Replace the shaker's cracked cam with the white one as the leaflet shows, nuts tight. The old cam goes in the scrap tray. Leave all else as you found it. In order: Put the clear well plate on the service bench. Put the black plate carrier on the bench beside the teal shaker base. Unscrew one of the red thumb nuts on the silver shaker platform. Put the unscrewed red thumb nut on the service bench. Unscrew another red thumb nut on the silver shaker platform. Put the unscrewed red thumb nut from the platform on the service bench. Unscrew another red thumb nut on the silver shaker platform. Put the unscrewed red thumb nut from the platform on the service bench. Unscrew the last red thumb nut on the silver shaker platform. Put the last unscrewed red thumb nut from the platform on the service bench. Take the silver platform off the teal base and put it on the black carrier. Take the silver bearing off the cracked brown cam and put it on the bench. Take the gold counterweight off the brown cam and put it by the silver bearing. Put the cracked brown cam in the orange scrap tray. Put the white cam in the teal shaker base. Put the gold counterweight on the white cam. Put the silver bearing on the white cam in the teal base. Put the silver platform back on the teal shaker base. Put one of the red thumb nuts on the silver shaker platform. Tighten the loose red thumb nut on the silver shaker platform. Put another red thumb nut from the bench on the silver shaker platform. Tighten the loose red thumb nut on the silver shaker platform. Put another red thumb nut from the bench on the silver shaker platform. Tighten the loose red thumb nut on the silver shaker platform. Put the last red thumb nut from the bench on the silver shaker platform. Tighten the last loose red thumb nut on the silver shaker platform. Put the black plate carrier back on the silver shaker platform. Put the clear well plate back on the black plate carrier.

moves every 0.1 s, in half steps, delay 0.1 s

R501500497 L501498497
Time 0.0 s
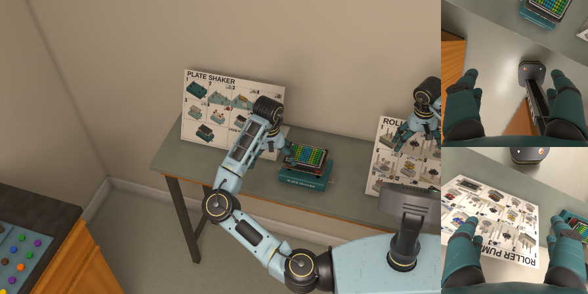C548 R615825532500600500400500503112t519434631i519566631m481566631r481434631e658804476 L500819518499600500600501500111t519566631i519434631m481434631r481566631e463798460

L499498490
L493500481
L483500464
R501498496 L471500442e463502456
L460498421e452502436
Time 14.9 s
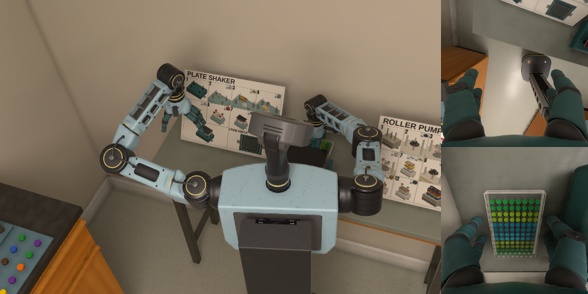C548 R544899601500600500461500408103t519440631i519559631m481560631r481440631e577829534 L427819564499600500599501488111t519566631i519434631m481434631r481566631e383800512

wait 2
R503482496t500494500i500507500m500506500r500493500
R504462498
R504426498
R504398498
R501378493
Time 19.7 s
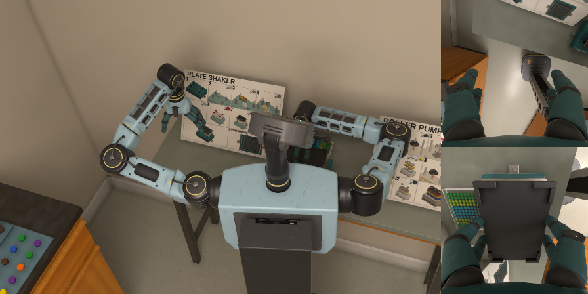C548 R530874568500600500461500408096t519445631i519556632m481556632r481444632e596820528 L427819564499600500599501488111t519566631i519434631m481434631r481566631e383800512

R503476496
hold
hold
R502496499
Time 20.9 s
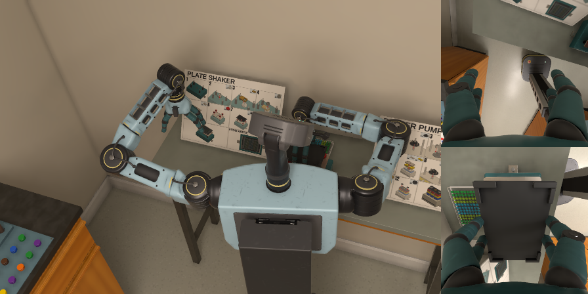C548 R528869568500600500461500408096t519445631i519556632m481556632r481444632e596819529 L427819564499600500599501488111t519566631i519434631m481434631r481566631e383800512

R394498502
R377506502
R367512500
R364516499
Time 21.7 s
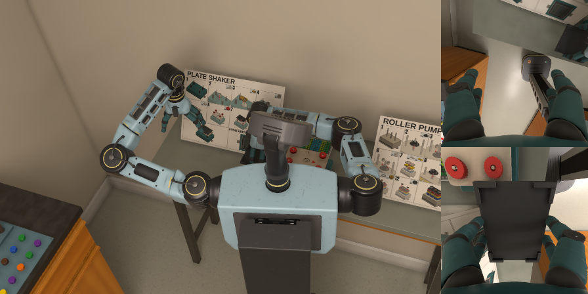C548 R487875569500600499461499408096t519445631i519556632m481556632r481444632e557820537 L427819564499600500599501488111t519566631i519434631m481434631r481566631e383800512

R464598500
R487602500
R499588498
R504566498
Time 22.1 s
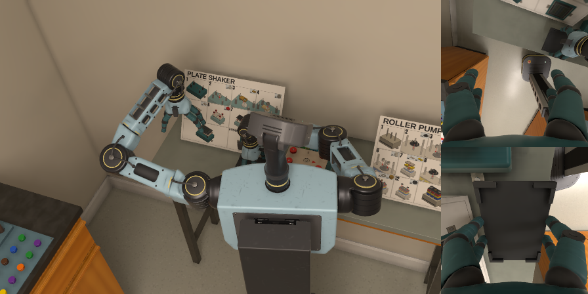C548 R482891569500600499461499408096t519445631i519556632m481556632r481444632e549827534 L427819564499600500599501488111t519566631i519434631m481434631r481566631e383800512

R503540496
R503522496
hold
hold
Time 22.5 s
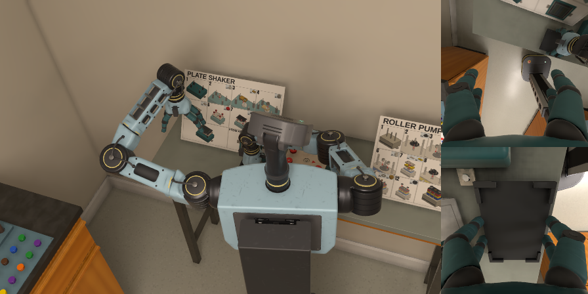C548 R482897569500600500461500408096t519445631i519556632m481556632r481444632e549830533 L427819564499600500599501488111t519566631i519434631m481434631r481566631e383800512

hold
R502500499t500519502i500471502m500472502r500526502
Rt500506501i500490502m500491502r500509502
Rt500499500i500501500m500501500r500499500
Rt500497500i500503500m500503500r500497500
Rt500495500i500504500m500504500r500495500
Rt500490500i500507500m500507500r500493500
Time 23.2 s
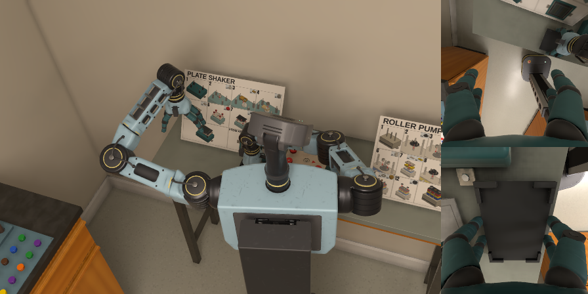C548 R482897569499600500461500408101t519443631i519559631m481559632r481442632e549830533 L427819564499600500599501488111t519566631i519434631m481434631r481566631e383800512

Rt500492500r500494499
R503498496t500496500
hold
hold
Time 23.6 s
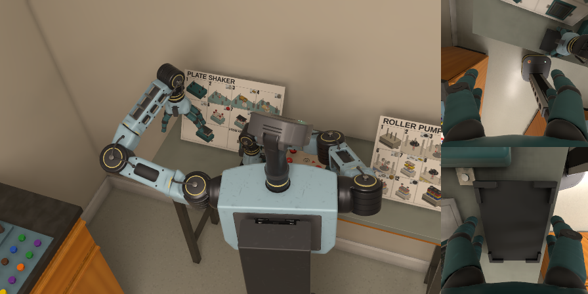C548 R482897569500600500461500408112t519434631i519566631m481566631r481435631e549830533 L427819564499600500599501488111t519566631i519434631m481434631r481566631e383800512

Rr500499500
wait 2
R501486497
R501470497
R504440498
R507418497500502500500
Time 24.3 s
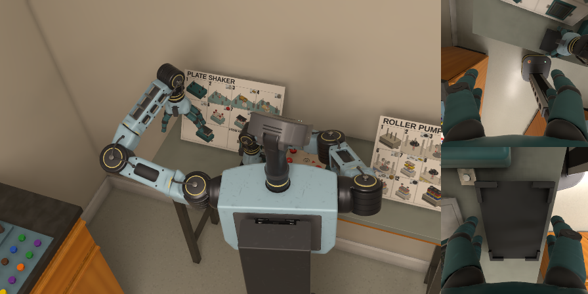C548 R482895569499600500461500408112t519434631i519566631m481566631r481434631e549829534 L427819564499600500599501488111t519566631i519434631m481434631r481566631e383800512

R516406497500514500500
R530408494500530500500
R557428494500558500500
R581448492497584499500
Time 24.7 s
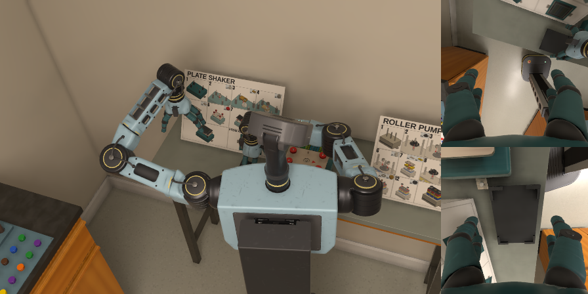C548 R485879569499600501451500413112t519434631i519566631m481566631r481434631e557822537 L427819564499600500599501488111t519566631i519434631m481434631r481566631e383800512

R600466491497606499500
R611476491497616499500
R611482491498616501500
R604486490498608501500
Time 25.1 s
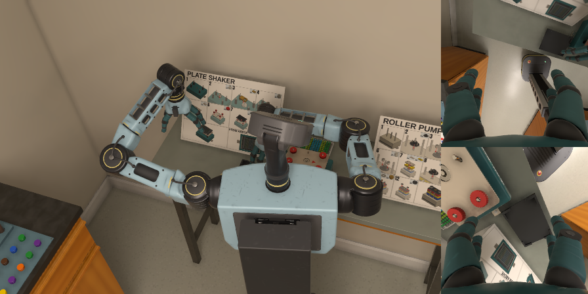C548 R501873569499600501411500455112t519434631i519566631m481566631r481434631e574822536 L427819564499600500599501488111t519566631i519434631m481434631r481566631e383800512

R582490489497586499500
R558494492497562499500
R532496493499536498500
R516498497499516498500
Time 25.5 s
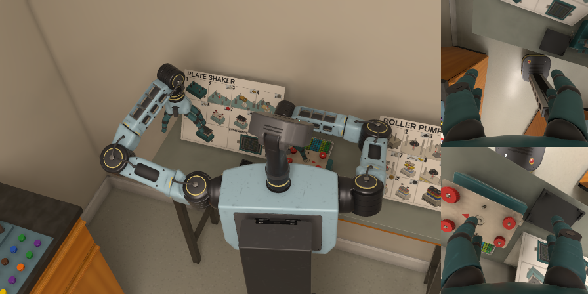C548 R514871568499600501400499502112t519434631i519566631m481566631r481434631e584823533 L427819564499600500599501488111t519566631i519434631m481434631r481566631e383800512

hold
hold
hold
R501500497t500512500i500488500m500488500r500512500
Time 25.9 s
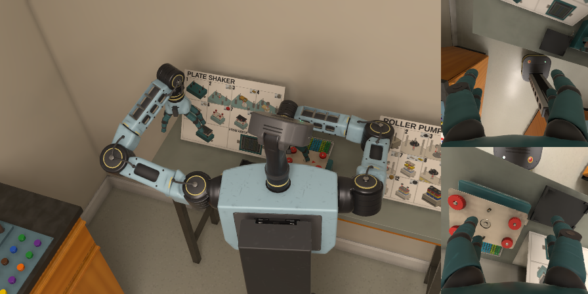C548 R515871568500600500400500506112t519434631i519566631m481566631r481434631e584823533 L427819564499600500599501488111t519566631i519434631m481434631r481566631e383800512

hold
R501502497t500511499i500489499m500490499r500511499
R502504499t500511500i500490499m500491499r500510499
R502506499t500512500i500489499m500490499r500511499
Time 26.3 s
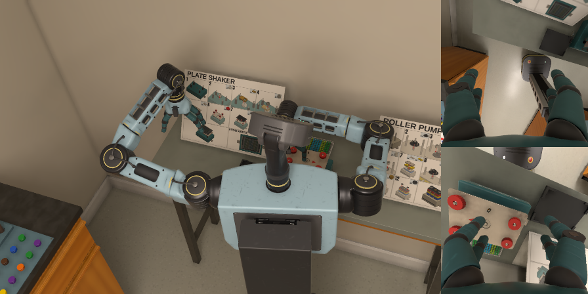C548 R515872568500600500400500506091t519447631i519554631m481554632r481446631e584823533 L427819564499600500599501488111t519566631i519434631m481434631r481566631e383800512

R502506499t500513500i500488500m500489500r500512500
R501508497t500512500i500488500m500488500r500512500
R501510497t500512500i500488500m500488500r500513500
R502518499t500512500i500488500m500488500r500512500
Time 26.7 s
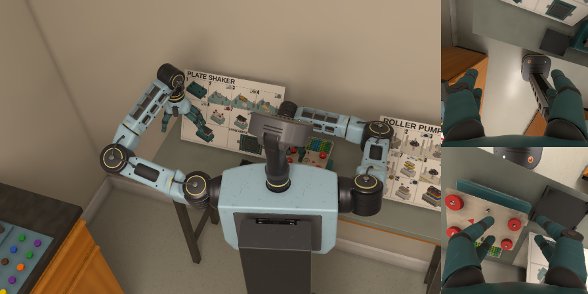C548 R515873568500600500400500506059t519464631i519539631m481540631r481461631e584823533 L427819564499600500599501488111t519566631i519434631m481434631r481566631e383800512

R502524499t500512500i500488500m500488500r500512500
R504524498t500512500i500488500m500488500r500512500
R503518496t500505500i500488500m500488500r500512500
R503510496t500505500i500493500m500489500r500507500
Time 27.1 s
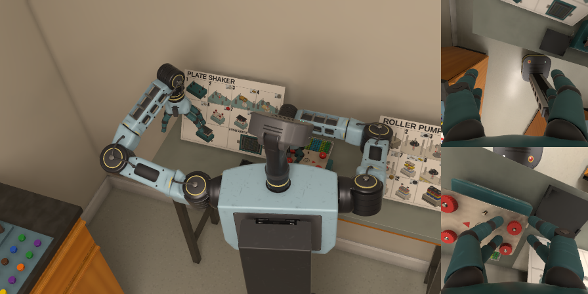C548 R515877568500600500400500506035t519477631i519527631m481528631r481473631e584825533 L427819564499600500599501488111t519566631i519434631m481434631r481566631e383800512

Rt500503500i500495500m500494500r500505500
Ri500497499m500497499r500503499
Rt500509497i500486496m500488496r500514496
Rt500504499i500495499m500494499r500505499
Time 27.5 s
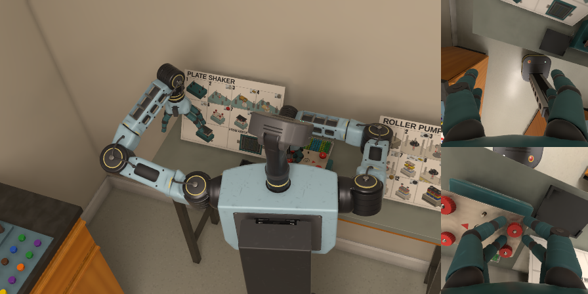C548 R515878568500600500400500506024t519481631i519521631m481520631r481480631e584825533 L427819564499600500599501488111t519566631i519434631m481434631r481566631e383800512

Rt500509497i500487496m500486495r500513496
Rt500501502i500499502m500499502r500501502
Rt500501502m500500502
Rt500501502i500501503m500501503r500499503
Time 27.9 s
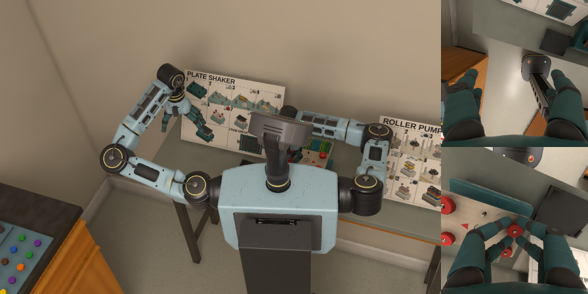C548 R515878568500600500400500506008t519488630i519511629m481510629r481489629e584825533 L427819564499600500599501488111t519566631i519434631m481434631r481566631e383800512

Rt500504500i500498501m500498501r500502501
Rt500505500i500496500m500496500r500504500
Rt500505500i500495500m500495500r500505500
Rt500505500i500495500m500495500r500505500
Rt500504500i500495500m500495500r500505500
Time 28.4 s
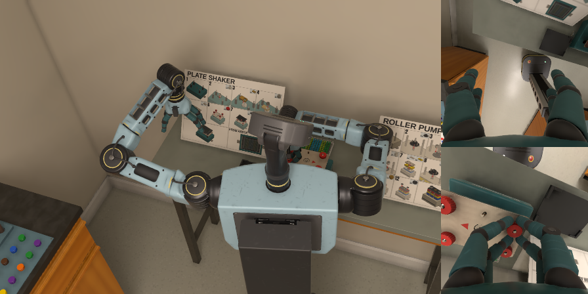C548 R515878568500600500400500506002t519492631i519509631m481509631r481491631e584825533 L427819564499600500599501488111t519566631i519434631m481434631r481566631e383800512

Rt500506497i500491496m500491496r500509496
Rt500520488i500470481m500471481r500530481
Rt500531477i500457462m500458462r500543462
Rt500533473i500455454m500455454r500545454
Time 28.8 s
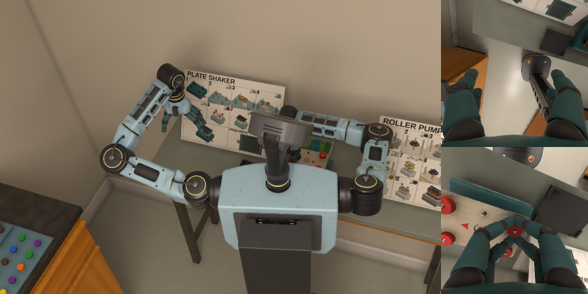C548 R515878568500600500400500506000t519496630i519506631m481505630r481495630e584825533 L427819564499600500599501488111t519566631i519434631m481434631r481566631e383800512

Rt500531476i500457458m500457458r500542458
Rt500526482i500461467m500461467r500537468
hold
R501498497500492500500t499526482
R501498497500482500500
R502498499500460500500
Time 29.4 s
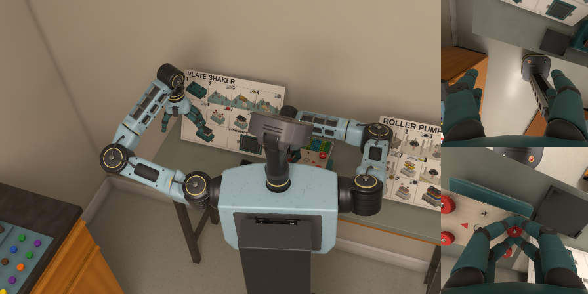C548 R515878568500600500400500502000t519497629i519506631m481505630r481496630e584825533 L427819564499600500599501488111t519566631i519434631m481434631r481566631e383800512

R502498499500436500500
R504498498500404500500t500527481i500459464m500461465r500538466
R503498496501380502500
R503498496501366502500t500530477i500456458m500459459r500540460
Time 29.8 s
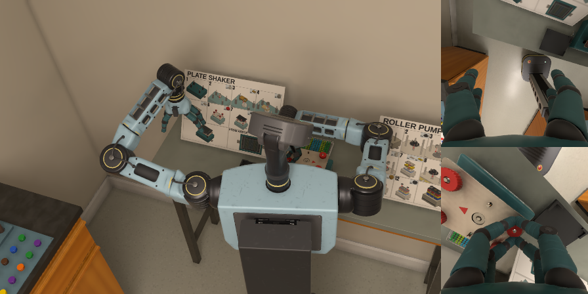C548 R515878568500600500411500455000t519497629i519506631m481504630r481497630e584824533 L427819564499600500599501488111t519566631i519434631m481434631r481566631e383800512

R503498496500360500500t499533473i500454451m500456452r500543453
R503498496500360500500t499534471i500453447m500455448r500544450
R501498497500358500500
R501498497500358500500
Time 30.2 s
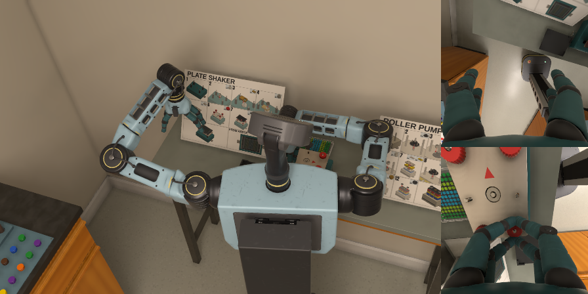C548 R515878567499600499462499408000t519497629i519506631m481504630r481497630e584822533 L427819564499600500599501488111t519566631i519434631m481434631r481566631e383800512

R501498497500358500500
R502498499500358500500
R502498499501358502500
R502498499501358502500
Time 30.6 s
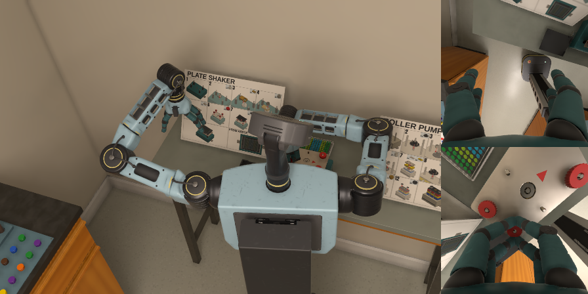C548 R515878567500600499543499410000t519497629i519506631m481504631r481498629e584820534 L427819564499600500599501488111t519566631i519434631m481434631r481566631e383800512

R504498498501358502500
R504500498502358499500
R502500499502360499500
R501500497500360500500m500454446
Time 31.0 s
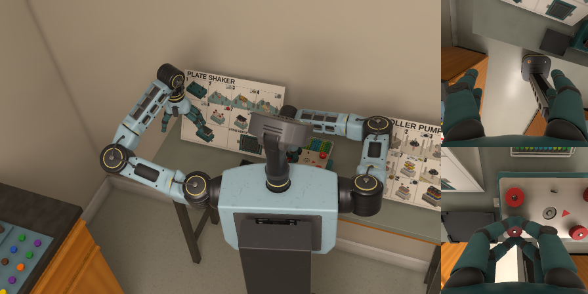C548 R516878567501600499596499471000t519497629i519506631m481504631r481498629e584819534 L427819564499600500599501488111t519566631i519434631m481434631r481566631e383800512

R502498499500358500500
R504500498501358502500
R504500498501358502500
R502500499500358500500
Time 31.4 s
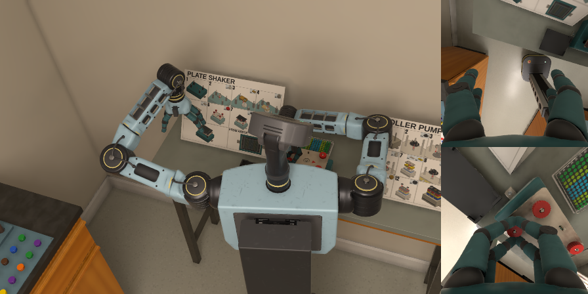C548 R516878567501600500580499560000t519497629i519506631m481505631r481498629e584817534 L427819564499600500599501488111t519566631i519434631m481434631r481566631e383800512

R501500497500358500500
R501500497500358500500
R502500499500358500500
R502500499500358500500
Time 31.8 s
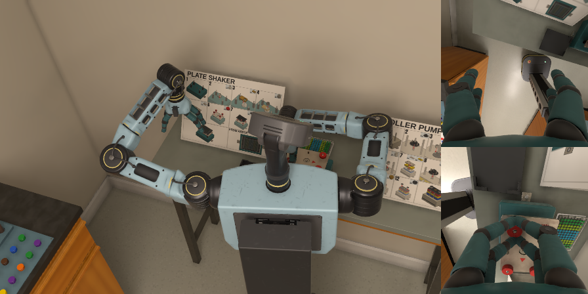C548 R516878568501600501520499598000t519497629i519506631m481506632r481498629e584816534 L427819564499600500599501488111t519566631i519434631m481434631r481566631e383800512

R502500499500358500500
R501500497500358500500
R501500497500366500500
R501500497500406500500
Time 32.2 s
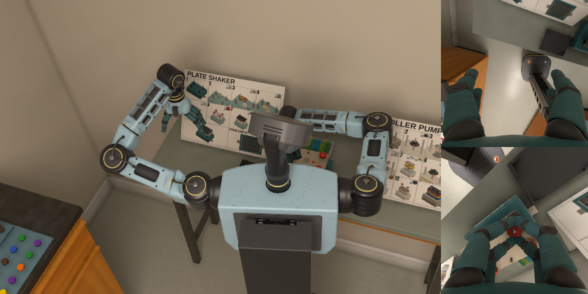C548 R516878568500600501441499581000t519497629i519506631m481506632r481498629e584815535 L427819564499600500599501488111t519566631i519434631m481434631r481566631e383800512

R502500499500450500500
hold
hold
hold
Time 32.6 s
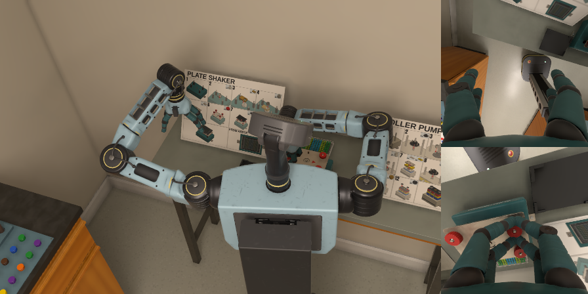C548 R516878568500600501419499558000t519497629i519506631m481506632r481498629e584814535 L427819564499600500599501488111t519566631i519434631m481434631r481566631e383800512

hold
R501500497500504500500t500531476i500455454m500454452r500541457
R501500497500510500500t500517489i500470478m500469476r500525480
R501500497500526500500t500497499i500497496m500496495r500499498
R501500497500546500500t500490502i500508500m500507499r500489502
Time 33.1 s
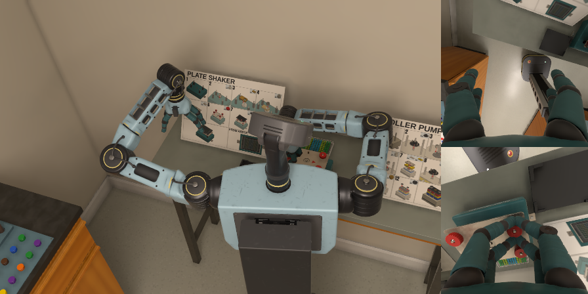C548 R515878569500600501422499563000t519495629i519506630m481507631r481497629e584814535 L427819564499600500599501488111t519566631i519434631m481434631r481566631e383800512

R503500496500582500500
R503498496500612500500r500491503
R503498496500634500500r500493502
R503498496500642500500r500497500e498498501
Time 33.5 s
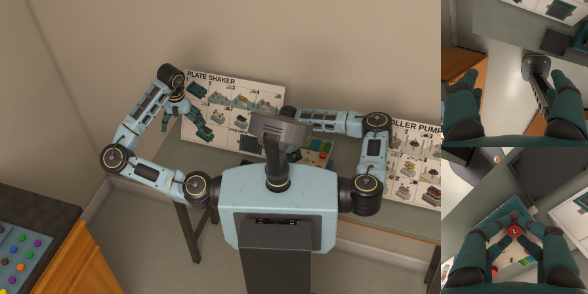C548 R516878568500600501459500591010t519487631i519513631m481513631r481488631e584815535 L427819564499600500599501488111t519566631i519434631m481434631r481566631e383800512

R501500497500644500500r500499500
R502500499500644500500
R502498499501644502500
R504498498501644502500
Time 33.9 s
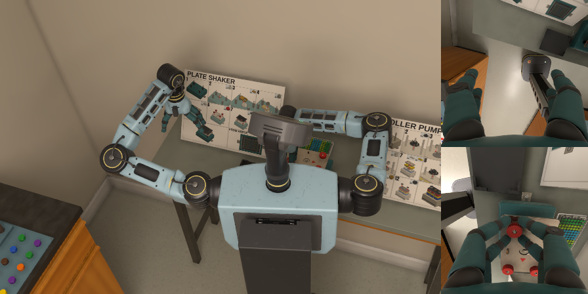C548 R516878568501600500541500591011t519487631i519514631m481513631r481486631e584815535 L427819564499600500599501488111t519566631i519434631m481434631r481566631e383800512

R503498496500644500500
R501500497500644500500
R501498497502644499500
R501498497502644499500
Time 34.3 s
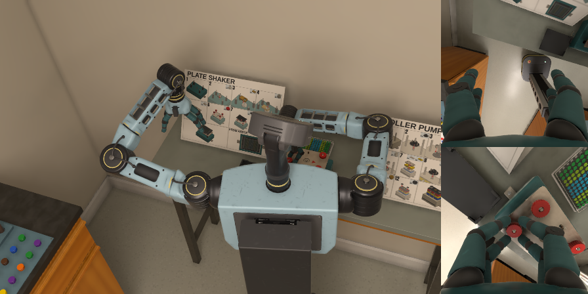C548 R516878567500600499595500530011t519487631i519514631m481513631r481486631e584816534 L427819564499600500599501488111t519566631i519434631m481434631r481566631e383800512

R501498497500644500500
R501500497500644500500
R503500496500644500500
R501500497500644500500
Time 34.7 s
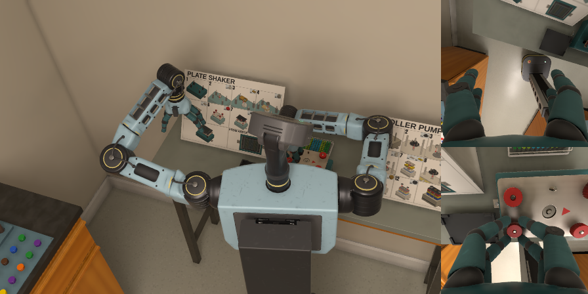C548 R516878567500600499586500448011t519487631i519514631m481513631r481486631e584818534 L427819564499600500599501488111t519566631i519434631m481434631r481566631e383800512

R501498497500644500500
R501500497500646500500
R503500496500646500500
R504500498500644500500
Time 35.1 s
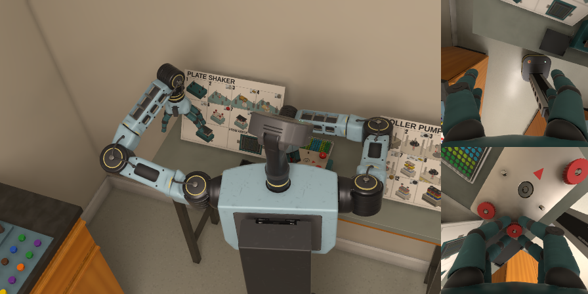C548 R515878567500600500518500402011t519487631i519514631m481513631r481486631e584820534 L427819564499600500599501488111t519566631i519434631m481434631r481566631e383800512

R502498499500644500500
R501500497500644500500
R501498497500644500500
R501500497500644500500
